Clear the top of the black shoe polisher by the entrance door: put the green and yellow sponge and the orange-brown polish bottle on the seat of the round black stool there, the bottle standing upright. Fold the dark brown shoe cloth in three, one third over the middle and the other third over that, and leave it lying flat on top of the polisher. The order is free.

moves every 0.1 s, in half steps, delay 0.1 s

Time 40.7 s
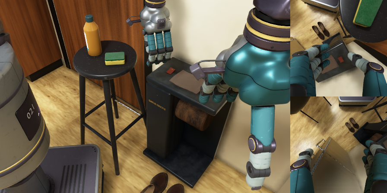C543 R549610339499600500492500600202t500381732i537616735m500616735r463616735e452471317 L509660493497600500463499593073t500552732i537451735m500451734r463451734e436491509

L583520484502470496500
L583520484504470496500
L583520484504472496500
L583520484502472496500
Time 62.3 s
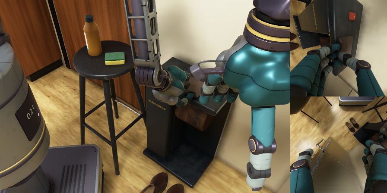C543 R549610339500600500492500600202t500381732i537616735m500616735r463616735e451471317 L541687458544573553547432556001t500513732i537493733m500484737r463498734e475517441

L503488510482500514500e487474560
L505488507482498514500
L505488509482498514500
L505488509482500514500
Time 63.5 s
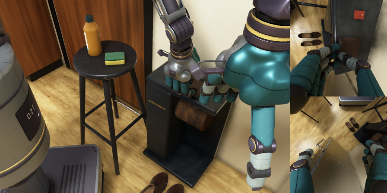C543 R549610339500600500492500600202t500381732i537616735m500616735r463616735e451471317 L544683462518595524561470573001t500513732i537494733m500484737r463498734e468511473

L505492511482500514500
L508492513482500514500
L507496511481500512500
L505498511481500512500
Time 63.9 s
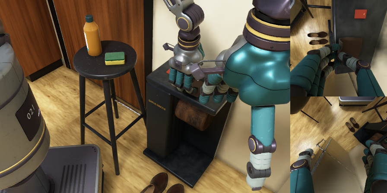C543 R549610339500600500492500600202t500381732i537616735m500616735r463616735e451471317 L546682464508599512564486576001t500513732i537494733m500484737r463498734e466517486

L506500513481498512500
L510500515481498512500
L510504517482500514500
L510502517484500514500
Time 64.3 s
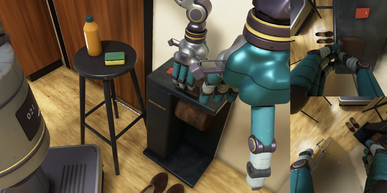C543 R549610339500600500492500600202t500381732i537616735m500616735r463616735e451471317 L547682466498600499564502577001t500512732i537494733m500483737r463498734e464527496

L510504517483500512500
L512504517483500512500
L512510519487498510500
L515516520491498507500
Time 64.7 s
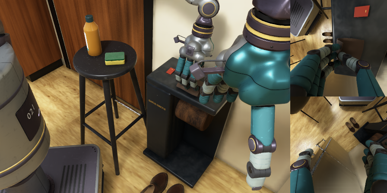C543 R549610339500600500492500600202t500381732i537616735m500616735r463616735e451471317 L550683470487598485563520575001t500512732i537494733m500483737r463498734e466543499

L512516517493500505500
L510512513496500504500
L505506507
hold
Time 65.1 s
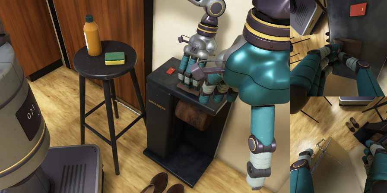C543 R549610339500600500492500600202t500381732i537616735m500616735r463616735e451471317 L553686473483596480562527574001t500512732i537494733m500483737r463498734e467552497

L498496498502500498500
hold
L498496500
hold
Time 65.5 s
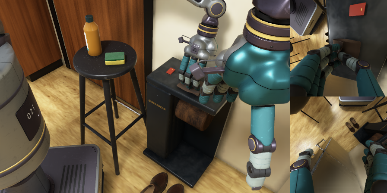C543 R549610339500600500492500600202t500381732i537616735m500616735r463616735e451471317 L553686473483597480562526574001t500512732i537494733m500483737r463498734e467552497

hold
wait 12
L498494498507500493500
L498492496513500488500
L495488495516500486500
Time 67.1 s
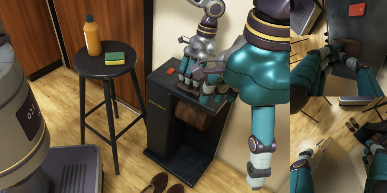C543 R549610339500600500492500600202t500381732i537616735m500616735r463616735e451471317 L553686473487598485563520575001t500512732i537494733m500483737r463498734e466547498

L493490495516500486500
L495490495516500484500
L496492496514500486500
hold
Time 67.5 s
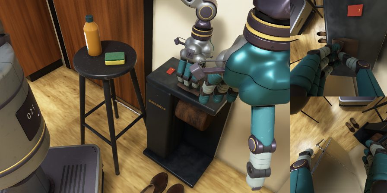C543 R549610339499600500492500600202t500381732i537616735m500616735r463616735e451471317 L553686472497600495564506577001t500512732i537494733m500483737r463498734e465537498

hold
L498496502500500500500
hold
hold
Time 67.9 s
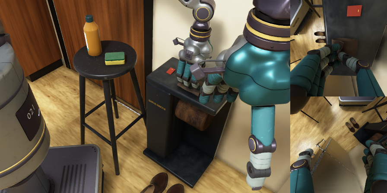C543 R549610339500600500492500600202t500381732i537616735m500616735r463616735e451471317 L553685472499600497564503577001t500512732i537494733m500483737r463498734e465533497

hold
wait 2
L500496498
hold
hold
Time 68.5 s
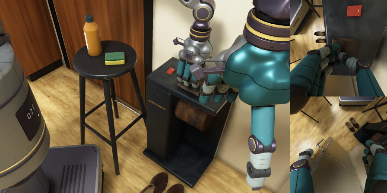C543 R549610339500600500492500600202t500381732i537616735m500616735r463616735e451471317 L553685472499600497564503577001t500512732i537494733m500483737r463498734e465533497

hold
hold
Lt500503499i500497500m500502499r500498500
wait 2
Lt500503499i500496501m500502499r500498500
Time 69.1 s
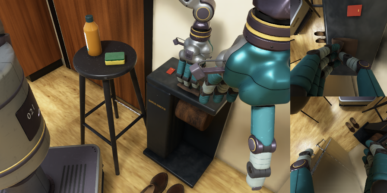C543 R549610339500600500492500600202t500381732i537616735m500616735r463616735e451471317 L553685472499600497564503577002t500515731i537492733m500484737r463497733e465533497

Li500496501r500498500
Lt500503500m500502499r500498500
Lt500503500m500502499r500498500
Lr500498500
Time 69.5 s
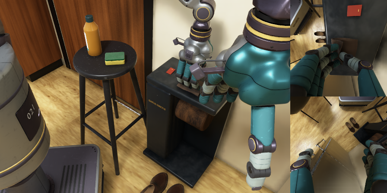C543 R549610339500600500492500600202t500381732i537616735m500616735r463616735e451471317 L553685472499600497564503577004t500518731i537488734m500485736r463495733e465533497

Lt500503499r500498500
Lt500503499m500501499r500497500
Lt500503499
Lt500504500r500497500
Lt500505501r500496501
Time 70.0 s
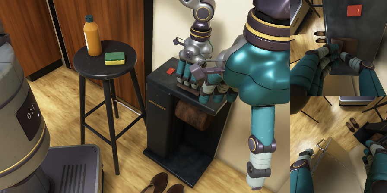C543 R549610339500600500492500600202t500381732i537616735m500616735r463616735e451471317 L553685472499600497564503577006t500521730i537487734m500487735r463492733e465533497

Lt500505501r500496501
Lt500505501
Lt500505500
Lt500505500
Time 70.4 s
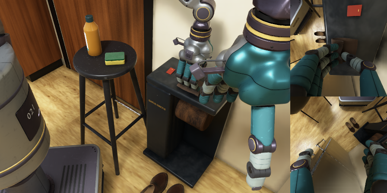C543 R549610339500600500492500600202t500381732i537616735m500616735r463616735e451471317 L553685472499600497564503577012t500527731i537487734m500487734r463488734e465533497

Lt500505500
Lt500506501
Lt500511501
L496496498t500513501
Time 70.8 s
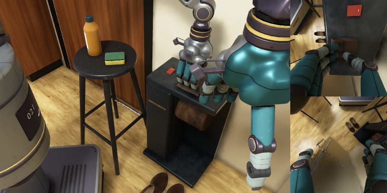C543 R549610339500600500492500600202t500381732i537616735m500616735r463616735e451471317 L553685472499600497564503577017t500532731i537487734m500487734r463487734e465533497

L493498495t500513501
L493500495t500513500
L496500496t500511500
L498502498t500508500
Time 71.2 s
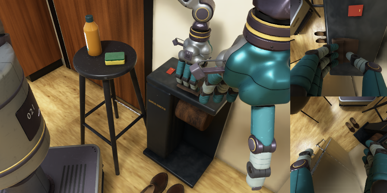C543 R549610339500600500492500600202t500381732i537616735m500616735r463616735e451471317 L552685471499600497564503577031t500546732i537487734m500487734r463487734e465533497

L500502500
L498502500
L498502500
L498502498
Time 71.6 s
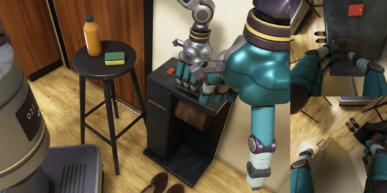C543 R549610339500600500492500600202t500381732i537616735m500616735r463616735e451471317 L553686472499600497564503577038t500554732i537487734m500487734r463487734e465534497

L498504498
L498504498
L498504500
L498504500
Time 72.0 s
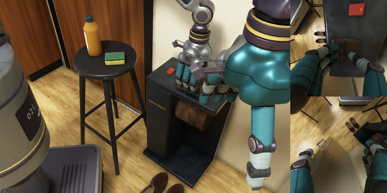C543 R549610339500600500492500600202t500381732i537616735m500616735r463616735e451471317 L552688471499600497564503577038t500554732i537488734m500488734r463488734e466535497

L498506500
L498496500
hold
hold
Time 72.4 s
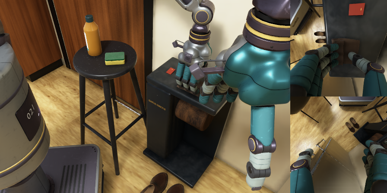C543 R549610339500600500492500600202t500381732i537616735m500616735r463616735e451471317 L552688471499600497564503577038t500554732i537488734m500488734r463488734e466535497

hold
hold
hold
L498494500
L498488498
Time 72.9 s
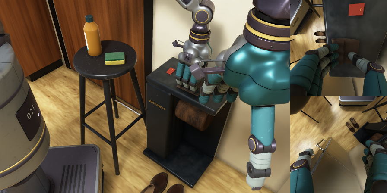C543 R549610339500600500492500600202t500381732i537616735m500616735r463616735e451471317 L553687472499600497564503577038t500554732i537488734m500488734r463488734e465534497

L498478500
L498472500
L498466500
L498504498
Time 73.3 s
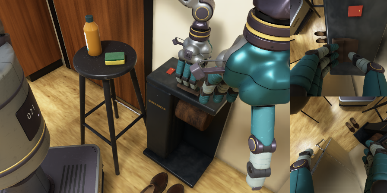C543 R549610339500600500492500600202t500381732i537616735m500616735r463616735e451471317 L552683472499600497564503577038t500554732i537487734m500488734r463488734e464531497

hold
hold
hold
hold
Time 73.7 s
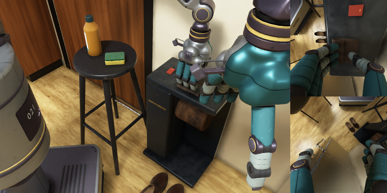C543 R549610339500600500492500600202t500381732i537616735m500616735r463616735e451471317 L552686472499600497564503577038t500554732i537487734m500487734r463487734e465533497

hold
L498496500500494500500t500496500i500487500m500487500r500487500
L498496500500488500500t500491500
L500496502500482500500t500488500
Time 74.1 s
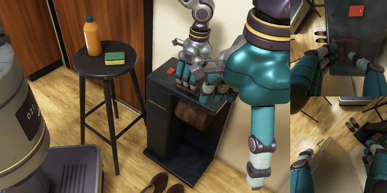C543 R549610339500600500492500600202t500381732i537616735m500616735r463616735e451471317 L552685472499600497561503579044t500551732i537479734m500479734r463479734e465532497

L500496500502476500500t500488500
L498494502502468500500t500488500
L498494500502464500500t500488500
L498494502500464500500t500488500
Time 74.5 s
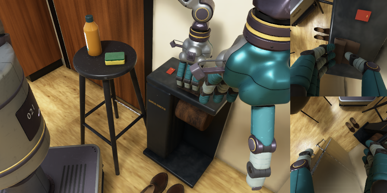C543 R549610339500600500492500600202t500381732i537616735m500616735r463616735e451471317 L553685472499600498542502591034t500537732i537475734m500475734r463475734e465530495

L498496500500464500500t500497499i500503500m500503500r500503500
L500496502502464500500t500499500i500499500m500499500r500499500
L500496500502464500500t500498500i500501500m500500501r500501500
L500494500502464500500t500492498i500502499m500502499r500502499
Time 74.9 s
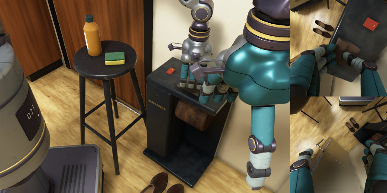C543 R549610339500600500492500600202t500381732i537616735m500616735r463616735e451471317 L553685472500600498517502599029t500532732i537475734m500475734r463475734e466528493

L498494502500464502500t500499500i500499500m500499500r500499500
L498494502500464502500t500499500i500499500m500500499r500499500
L498496502502464500500m500498501r500498501
L500496500502464500500t500500501
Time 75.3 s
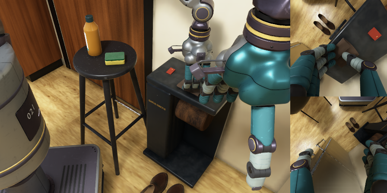C543 R549610339500600500492500600202t500381732i537616735m500616735r463616735e451471317 L553685473500600498493502600025t500529731i537475734m500475734r463475734e467527491

L500494500500464500500
L500494500500464500500
L498494502502464500500
L498496500502464502500
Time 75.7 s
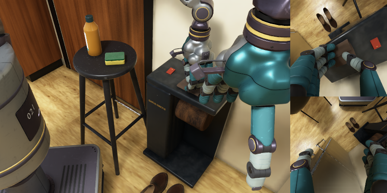C543 R549610339500600500492500600202t500381732i537616735m500616735r463616735e451471317 L553685473500600499466502594027t500529732i537475734m500474735r463474735e467525488

L498496502502464502500
L500496500500464500500
L500494502500464500500
L498494502502464500500
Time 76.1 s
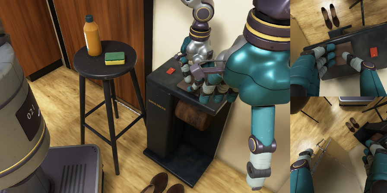C543 R549610339500600500492500600202t500381732i537616735m500616735r463616735e451471317 L553684473500600499442501582026t500529732i537475734m500474735r463474735e468524485

L500496502502464500500e507508489
L500496500500464500500
L498496502500464502500
L498494500500464502500
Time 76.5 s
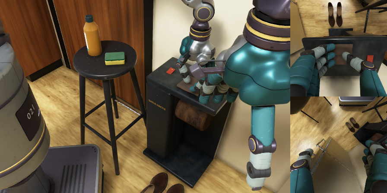C543 R549610339500600500492500600202t500381732i537616735m500616735r463616735e451471317 L553684474500600500420500561026t500529732i537475734m500474735r463474735e469523482

L500492500500466502500
L500492502500466502500
L500494502500464502500
L500494502500464502500
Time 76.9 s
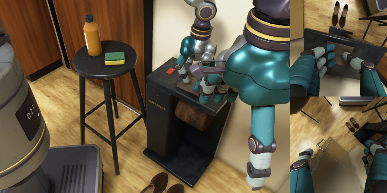C543 R549610339500600500492500600202t500381732i537616735m500616735r463616735e451471317 L554684474498600499407498538026t500529732i537475734m500474735r463474735e470523480

L498494502500464504500
L498492502500464504500
L500494500500464502500
L500494502500464502500
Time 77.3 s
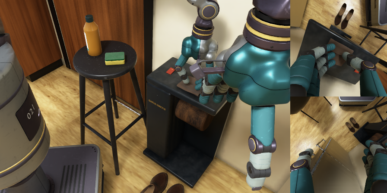C543 R549610339500600500492500600202t500381732i537616735m500616735r463616735e451471317 L554683474496600499401496515026t500529732i537475734m500474735r463474735e471523478

L500494502500464502500
L498494502500464502500
L498494502500464502500
L498494502500464502500
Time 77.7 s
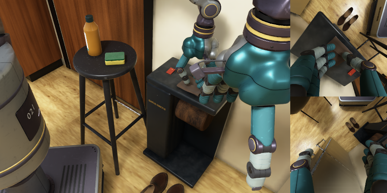C543 R549610339500600500492500600202t500381732i537616735m500616735r463616735e451471317 L554682474495600498401495488026t500529732i537475734m500474735r463474735e472523476

L500494502500464502500
L500494502500464502500
L500494502500464502500
L498494502500464502500
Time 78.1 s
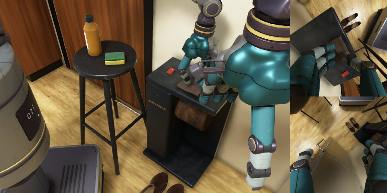C543 R549610339500600500492500600202t500381732i537616735m500616735r463616735e451471317 L554682475494600496409493459026t500529732i537475734m500474735r463474735e473524473

L498494502500464502500
L498496502500464502500
L500498502498466502500
L500504500500468500500
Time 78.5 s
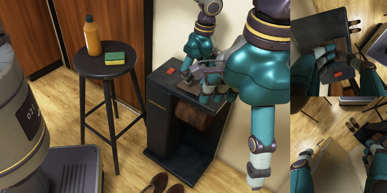C543 R549610339500600500492500600202t500381732i537616735m500616735r463616735e451471317 L554682475493600495421491439026t500529732i537475734m500474735r463474735e473524472

L498508502500472500500
L496510498500478500500
L498506500500486498500
L498502498500494498500
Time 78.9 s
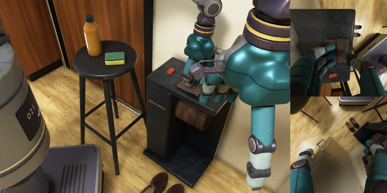C543 R549610339500600500492500600202t500381732i537616735m500616735r463616735e451471317 L555684475494600493435491424026t500529732i537475734m500474735r463474735e474525472

hold
hold
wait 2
L498500500
L498502500
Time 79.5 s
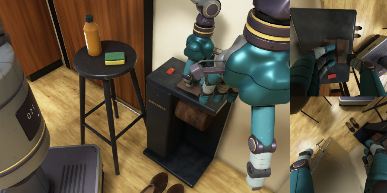C543 R549610339500600500492500600202t500381732i537616735m500616735r463616735e451471317 L554685475495600493436491424026t500529732i537475734m500474735r463474735e473525472

L498502500
L500502500
L498502500
L498504498
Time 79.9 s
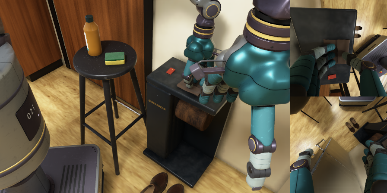C543 R549610339500600500492500600202t500381732i537616735m500616735r463616735e451471317 L555686475495600493436491424026t500529732i537475734m500474735r463474735e474526472

L498502498
L498502500
L498502500
L498502500
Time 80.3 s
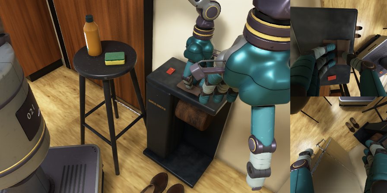C543 R549610339500600500492500600202t500381732i537616735m500616735r463616735e451471317 L555687475495600493436491424026t500529732i537475734m500474735r463474735e474528472

L498502500
L498502500
L498504500
L498496500
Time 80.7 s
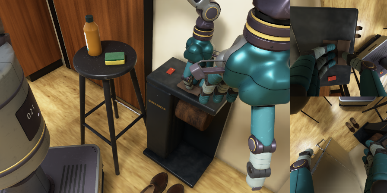C543 R549610339500600500492500600202t500381732i537616735m500616735r463616735e451471317 L555688475495600493436491424026t500529732i537475734m500475735r463475735e474528472

Li500499501m500499500r500499500
hold
hold
hold
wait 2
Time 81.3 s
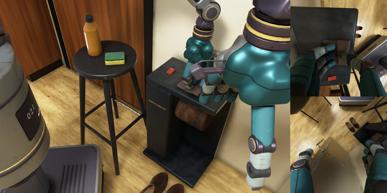C543 R549610339500600500492500600202t500381732i537616735m500616735r463616735e451471317 L555688475495600493436491424026t500529732i537474735m500474735r463474734e474528472

L498498498
L498500498i500499500
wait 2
L498500500500502500500
L496500500500506500500
L496500500500514500500
L496500500500520500500
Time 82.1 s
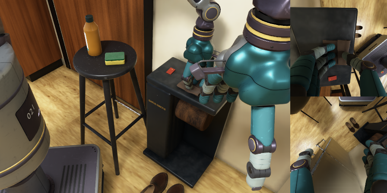C543 R549610339500600500492500600202t500381732i537616735m500616735r463616735e451471317 L555688475495600493433491426026t500529732i537474735m500474734r463475734e474528472

L498500500500524500500
L498500500500528500500
L496502500500530502500
L496502500500530502500r500499501
